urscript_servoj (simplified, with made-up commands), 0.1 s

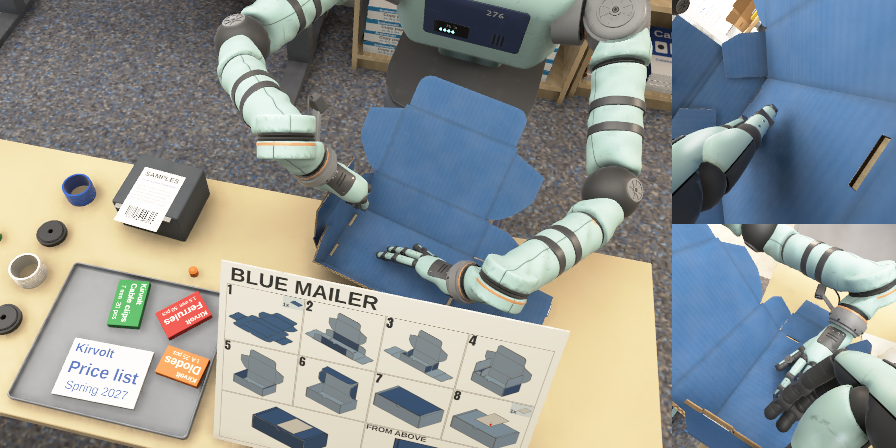R joints 99 46 -53 70 151 -118 18, 569 -98 911, -40 -16 -90, 15 96 -24, 26, tips 12 10 105, 18 49 106, 4 49 106. L joints 77 31 -34 63 127 -104 -41, 610 55 760, 2 -13 -99, 33 94 -12, 25, tips 47 -88 62, 23 -121 80, 3 -129 85. Torso joints 105. Base. Camera 1126 69 1717, -52 -17 -84, -34 94 2
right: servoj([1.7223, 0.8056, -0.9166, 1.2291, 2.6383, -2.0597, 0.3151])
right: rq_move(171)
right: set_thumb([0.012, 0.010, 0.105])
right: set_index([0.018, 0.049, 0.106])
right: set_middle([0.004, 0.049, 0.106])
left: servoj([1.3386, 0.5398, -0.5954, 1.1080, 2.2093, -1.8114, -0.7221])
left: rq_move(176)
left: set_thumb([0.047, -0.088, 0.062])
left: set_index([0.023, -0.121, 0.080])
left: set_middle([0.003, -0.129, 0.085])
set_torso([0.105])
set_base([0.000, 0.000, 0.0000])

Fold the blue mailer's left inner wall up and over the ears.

right: servoj([1.7260, 0.8038, -0.9179, 1.2218, 2.6421, -2.0643, 0.3141])
right: rq_move(191)
right: set_thumb([0.013, 0.011, 0.104])
right: set_index([0.018, 0.042, 0.105])
right: set_middle([0.004, 0.043, 0.105])
left: servoj([1.3482, 0.5343, -0.6221, 1.1050, 2.1724, -1.8158, -0.7078])
left: rq_move(224)
left: set_index([0.023, -0.120, 0.082])
left: set_middle([0.005, -0.106, 0.104])
